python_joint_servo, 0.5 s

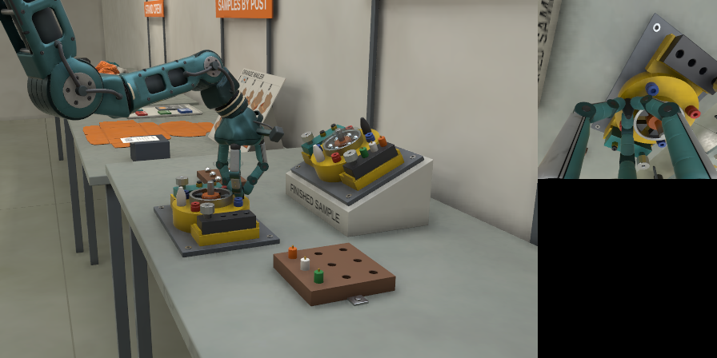R joints 17 12 87 -17 -63 -154, 489 -151 72, 0 0 -100, -77 64 0, 12, tips 0 -13 152, 12 7 152, -13 8 152. Torso joints 845. Base. Camera -462 -737 400, 84 46 -27, 48 -88 0
arm.servo_j([0.289, 0.213, 1.526, -0.290, -1.101, -2.685])
arm.gripper.move(0.012)
arm.move_thumb(0.000, -0.013, 0.152)
arm.move_index(0.012, 0.007, 0.152)
arm.move_middle(-0.013, 0.008, 0.152)
torso.move(0.845)
base.move(0.000, 0.000, 0.000)

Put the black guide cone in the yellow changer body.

arm.servo_j([0.287, 0.211, 1.524, -0.292, -1.098, -2.682])
arm.gripper.move(0.015)
arm.move_thumb(0.000, -0.015, 0.152)
arm.move_index(0.014, 0.008, 0.152)
arm.move_middle(-0.015, 0.009, 0.152)
